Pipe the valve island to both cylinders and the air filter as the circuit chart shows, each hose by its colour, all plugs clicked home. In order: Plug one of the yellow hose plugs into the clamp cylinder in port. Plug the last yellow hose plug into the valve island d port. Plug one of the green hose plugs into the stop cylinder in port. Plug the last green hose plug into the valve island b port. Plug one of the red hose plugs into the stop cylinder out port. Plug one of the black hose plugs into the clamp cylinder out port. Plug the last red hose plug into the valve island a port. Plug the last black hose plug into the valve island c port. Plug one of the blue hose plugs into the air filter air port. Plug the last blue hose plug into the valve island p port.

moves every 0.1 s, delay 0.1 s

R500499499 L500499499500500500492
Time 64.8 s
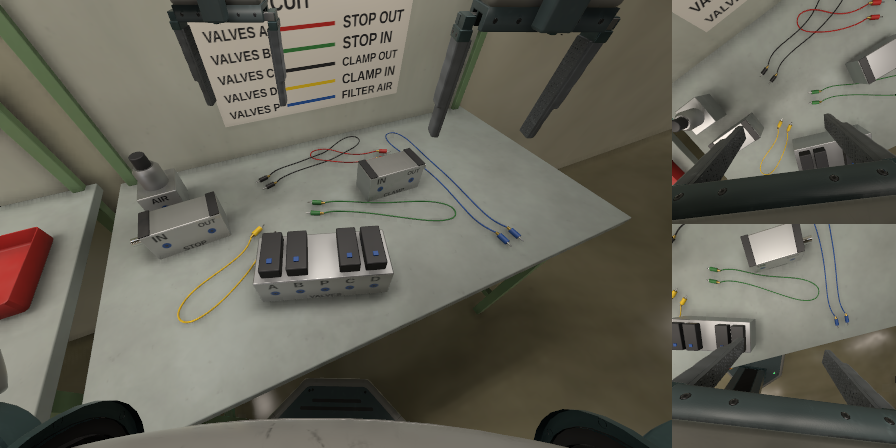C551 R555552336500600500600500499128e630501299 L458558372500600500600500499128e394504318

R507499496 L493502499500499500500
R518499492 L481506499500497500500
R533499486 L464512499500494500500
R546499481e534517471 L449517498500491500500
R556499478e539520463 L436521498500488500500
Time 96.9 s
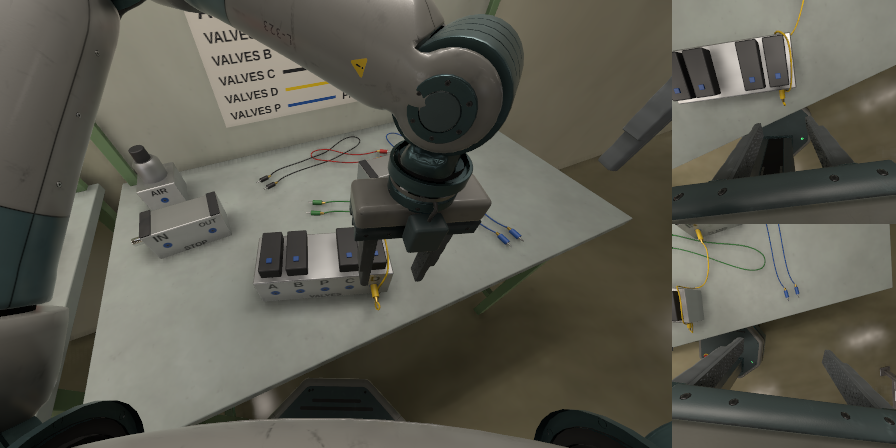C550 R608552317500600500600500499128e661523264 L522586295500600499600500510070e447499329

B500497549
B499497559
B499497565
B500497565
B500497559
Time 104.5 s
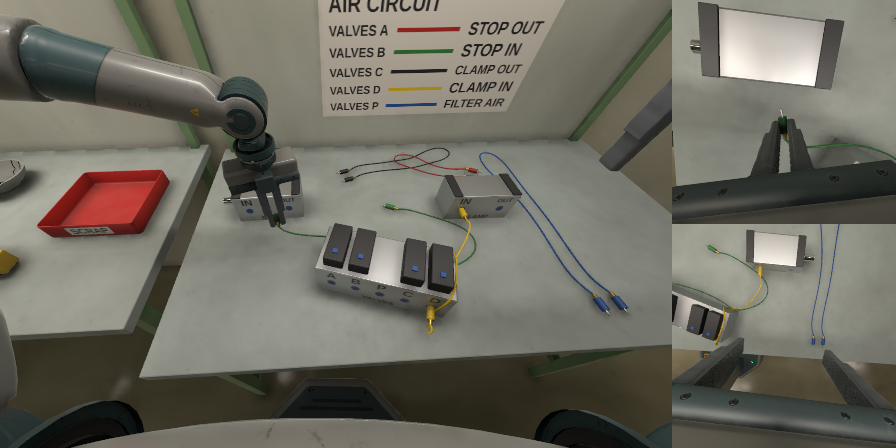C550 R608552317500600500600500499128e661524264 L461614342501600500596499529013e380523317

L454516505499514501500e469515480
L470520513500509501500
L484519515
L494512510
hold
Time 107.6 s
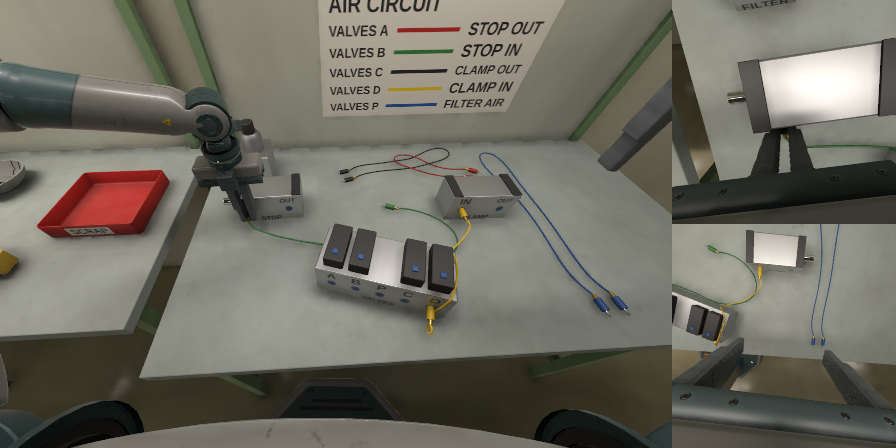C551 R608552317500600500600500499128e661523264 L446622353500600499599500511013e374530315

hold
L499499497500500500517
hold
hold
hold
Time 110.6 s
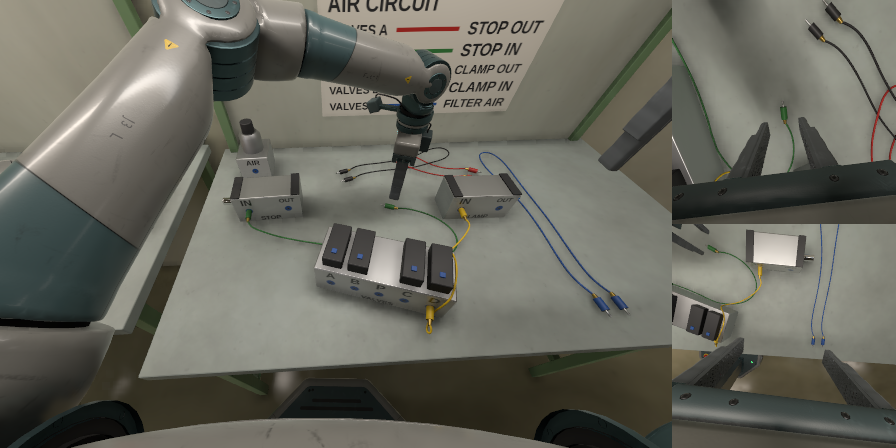C551 R608552317500600500600500499128e661523264 L540614370500600500528500596048e464524336

L499501499
L499499499500500500500
hold
hold
L499508499500501500482
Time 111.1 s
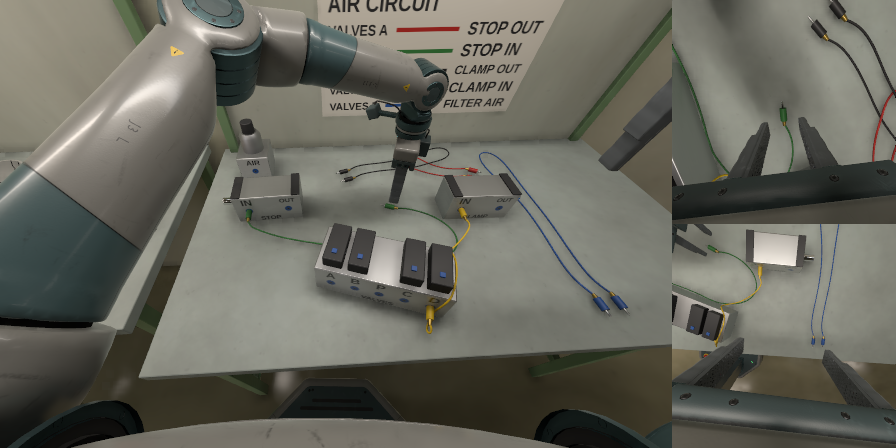C551 R608552317500600500600500499128e661523264 L540616370500600500527500596048e465525336

L499517499500502500500
L498526499500504500500
L498528499500504500500
L498527499500504500500
L499522499501504500500
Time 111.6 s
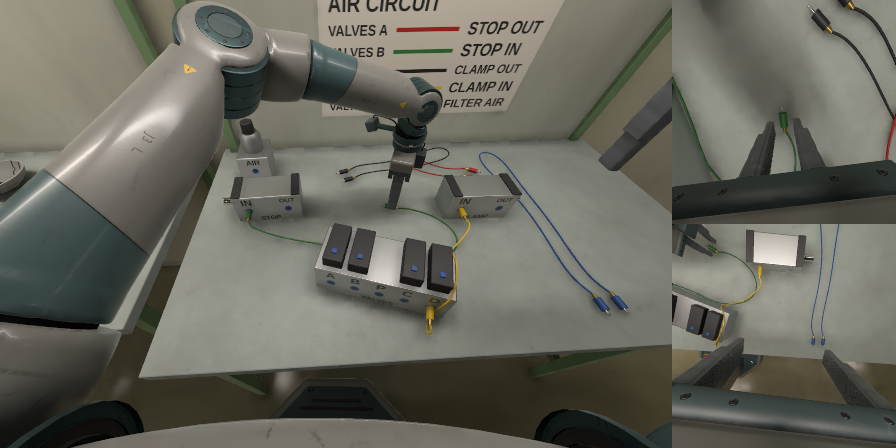C551 R608552317500600500600500499128e661523264 L539626370500600499531501595030e465531338

L499513499
hold
hold
L499499499500500500470
hold
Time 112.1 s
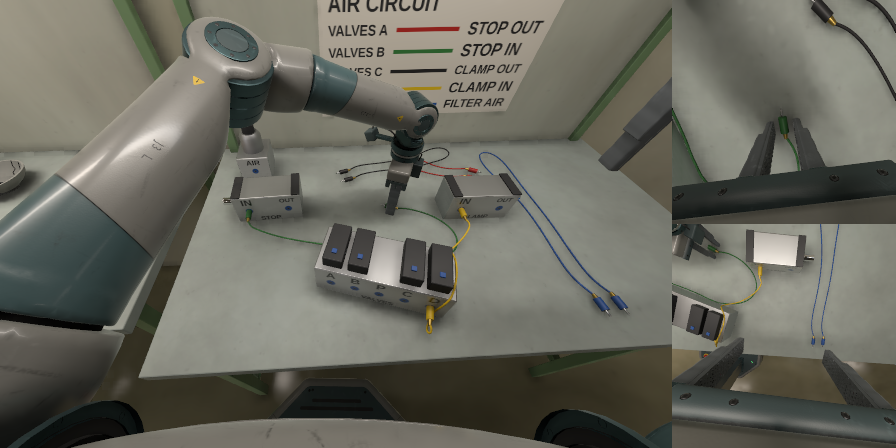C551 R608552317500600500600500499128e661523264 L539630370500600500533500594014e466533338

hold
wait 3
L499487499
L499474499500502499500e499484497
L496458498500510499500e494477497
L490453495500518500500e487475497
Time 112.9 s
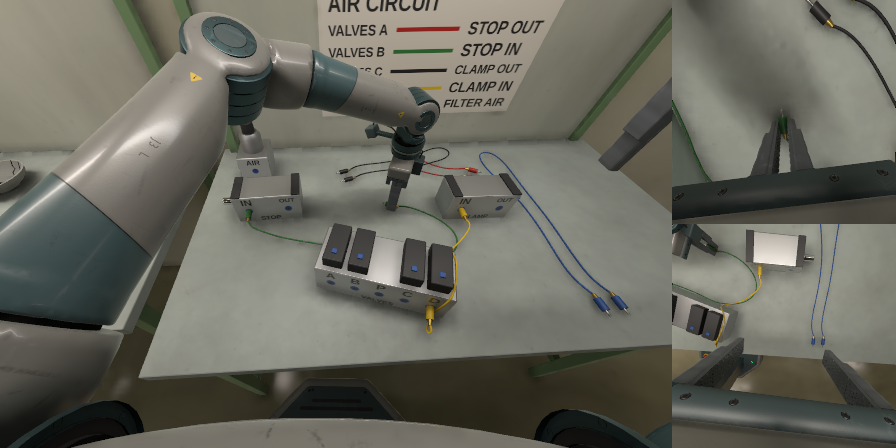C551 R608552317500600500600500499128e661523264 L540626370500600500534500594013e465531337

L473462488500522500500e470476500
L456477480499521500500
L443490475499519500500
L439496472499518500500
L438499471499517501500
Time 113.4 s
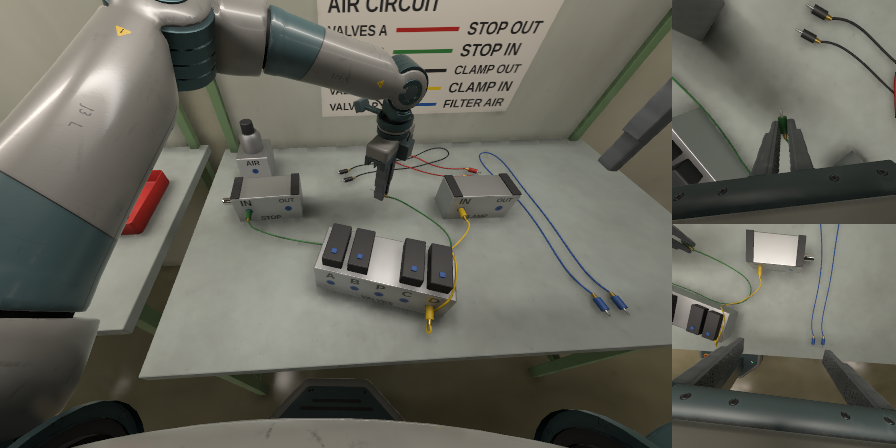C551 R608552317500600500600500499128e661523264 L524613363501600501561499579013e444518337

L439499471499517501500e442491494
L438499471499517501500e442492491
L439500472499517501500e443494489
L446500472499515500500e449497489
L455500473499513500500
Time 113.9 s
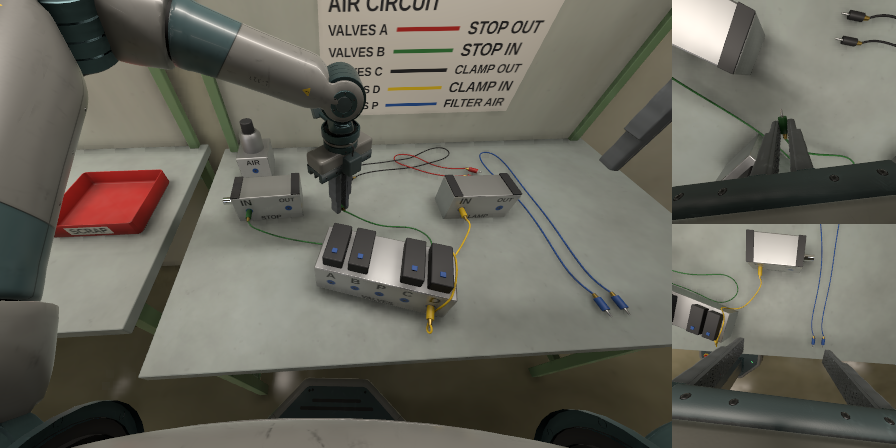C551 R608552317500600500600500499128e661523264 L501612352501600501578499562013e423514334

L469500478499509501500
L481500483500506501500
L487500482500506501500
L487499477500507500500
L485499463499510500500
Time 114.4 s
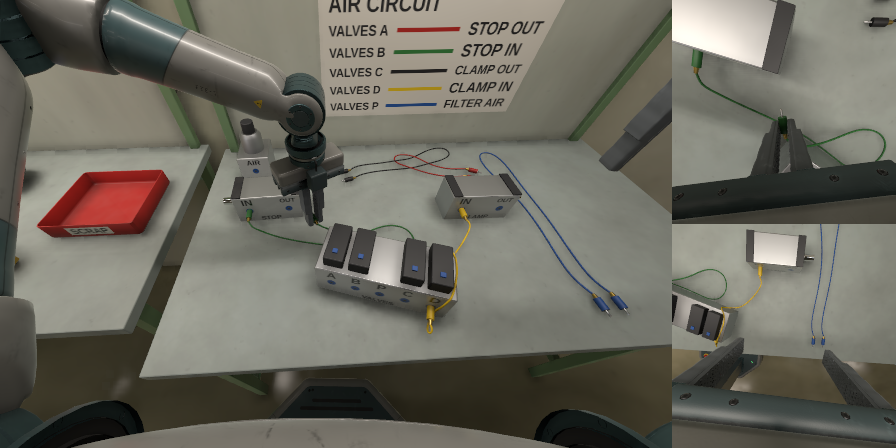C551 R608552317500600500600500499128e661523264 L488613343500600500586500551013e410514330

L485499451499513500500e487494493
L485499441499515500500e491492493
L487499437499516500500e495491494
L489500437499516500500e500493497
L492500441499515500500e506493499
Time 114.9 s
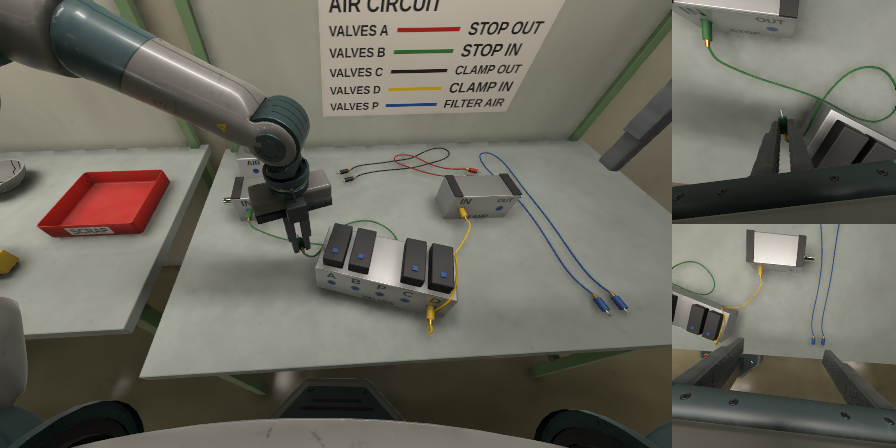C550 R608552317500600500600500499128e661523264 L482613323500600500594500533013e405511327

L498500453499512500500e513496503
L505499466499509500500
L509500477499507500500
L512500482499506500500
L520500480500508500500
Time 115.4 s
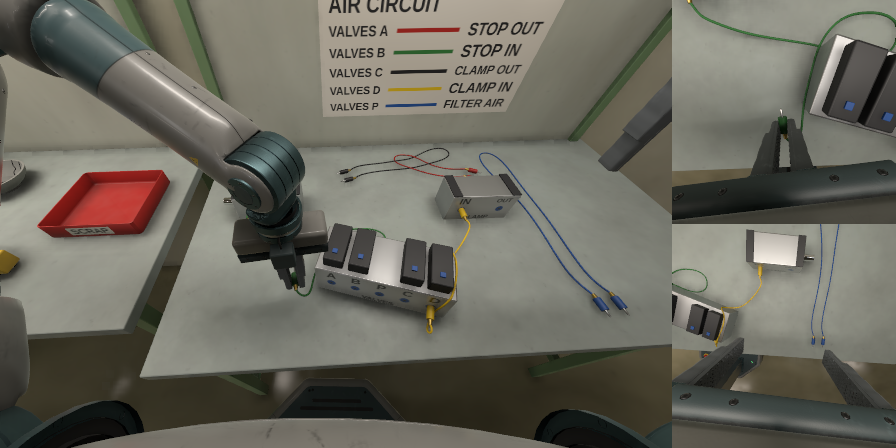C550 R608552317500600500600500499128e661524264 L483613304500600500599500516013e410508328

L530499475500510500500
L542500471500514500500e565497510
L548503471499516499500e569500508
L546512481499519499500
L537520493499520499500
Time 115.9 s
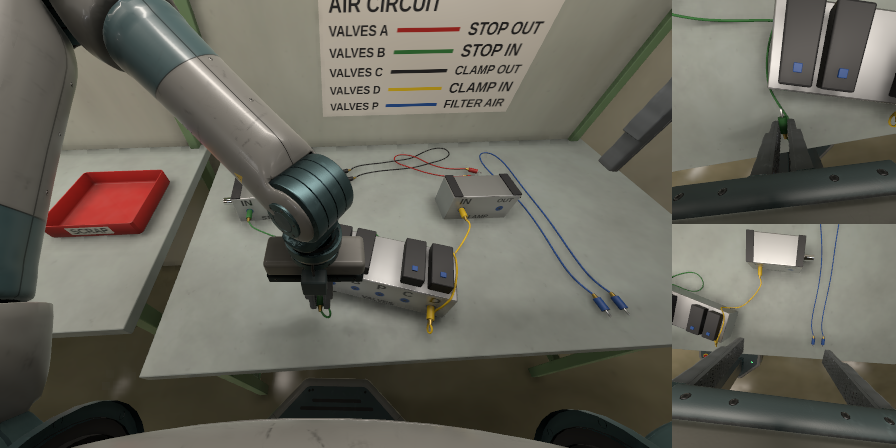C550 R608552317500600500600500499128e661523264 L499614293499600499600501496013e438507333

L524523504500517499500
L513519509500512499500
L505512508501507499500
hold
hold
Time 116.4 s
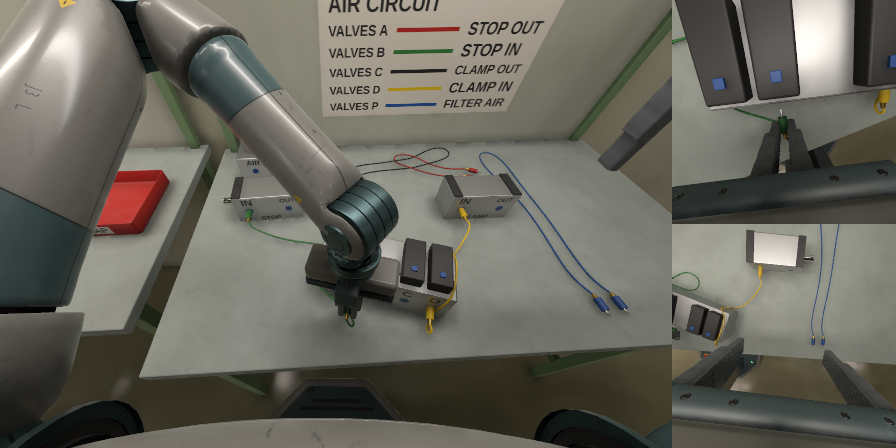C551 R608552317500600500600500499128e661523264 L508621294500600499597500476013e445515336

L499499499
hold
L499499500
L501499502
L503499504
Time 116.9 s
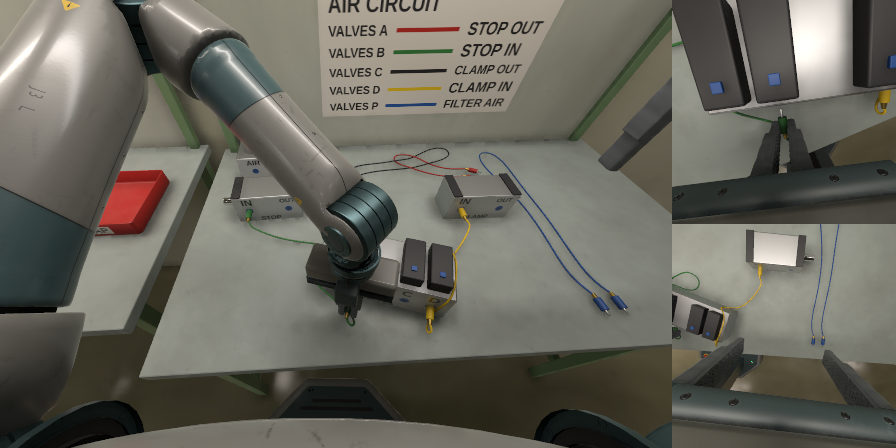C550 R608552317500600500600500499128e661523264 L508622295500600499597500475013e445515336

L503499506
L502499506
L501499506
L501499505
L501499506
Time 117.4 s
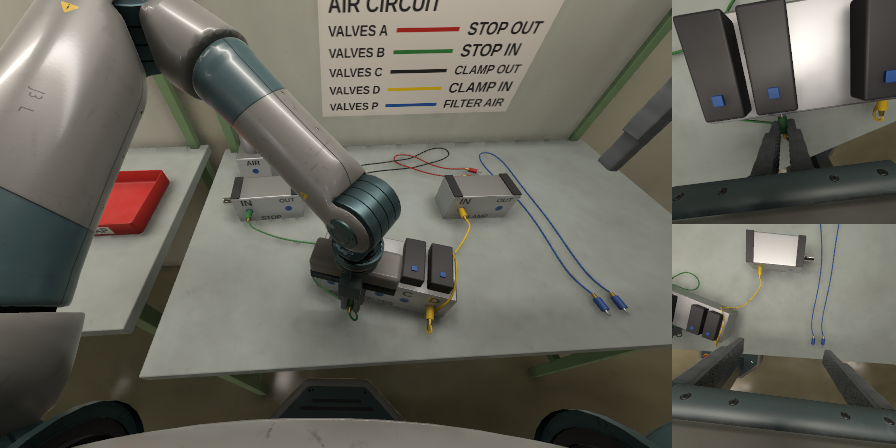C550 R608552317500600500600500499128e661523264 L509622298500600499597500475013e444515336

L501500506
L500500505
hold
hold
hold
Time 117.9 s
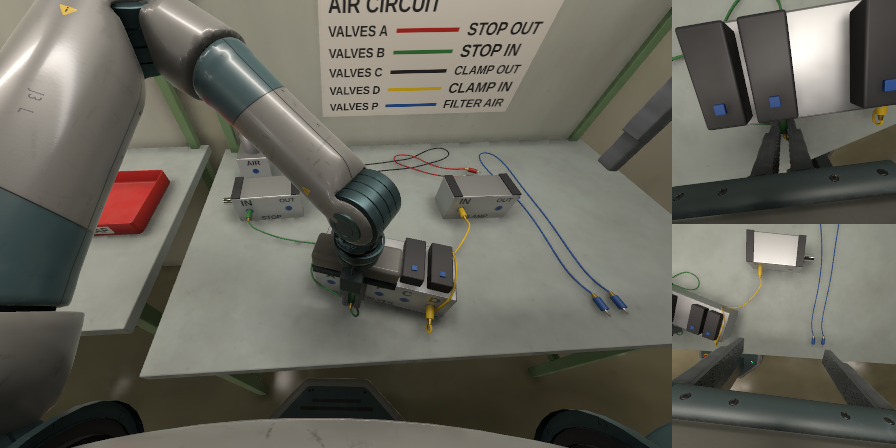C550 R608552317500600500600500499128e661523264 L510622299500600499597500475013e443516337

L501500508
L502501513
L502501513
L502501512
hold
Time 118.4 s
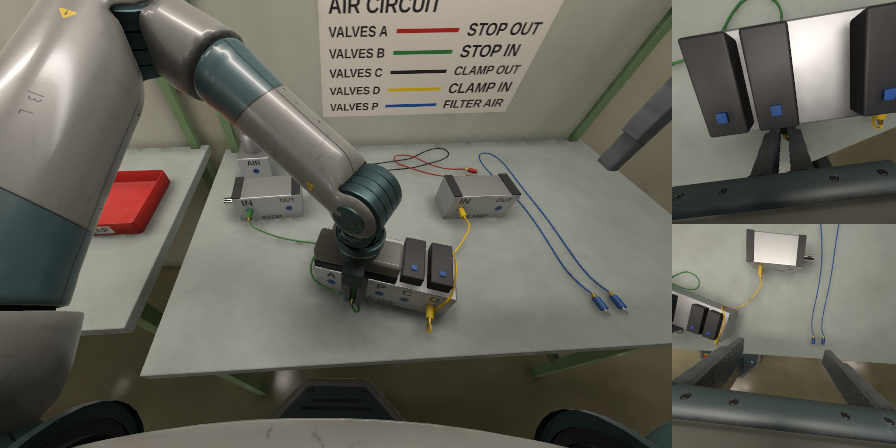C550 R608552317500600500600500499128e661523265 L510622302500600498597500475013e442517337

hold
L499500502e503496498
L498500498e504495498
L498500497
hold
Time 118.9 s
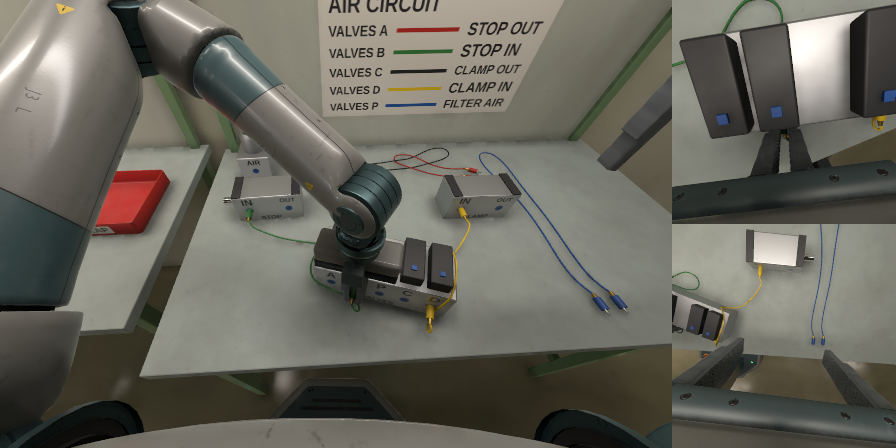C550 R608552317500600500600500499128e661523264 L510622301500600499597500475013e443516337

hold
L498499498
hold
R499500500500501500460 L498499498500500500517
R499504506500505500460
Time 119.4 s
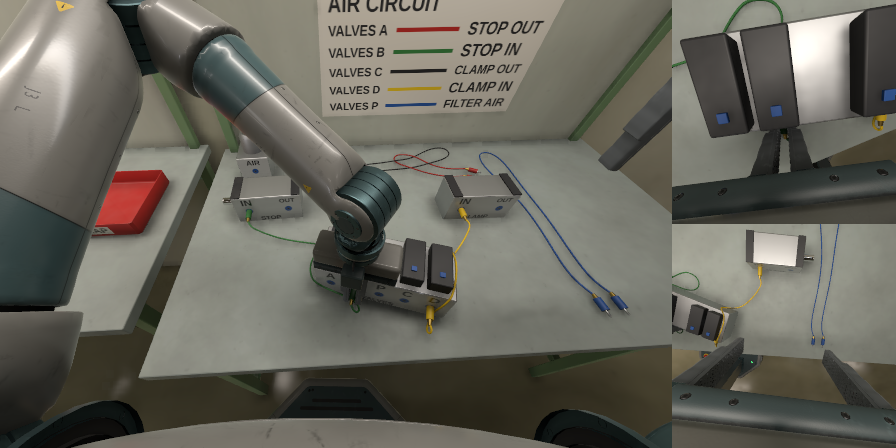C551 R608552317500600500600500499122e661523264 L510622301500600500597500475014e443515336

R498510515500510500460 L498497498
R498518528500518500460 L498488495
R498525540500525500500 L498476492
R497533551500531499500 L497460490
R496538559501536499500e487498532 L497447490e486464484
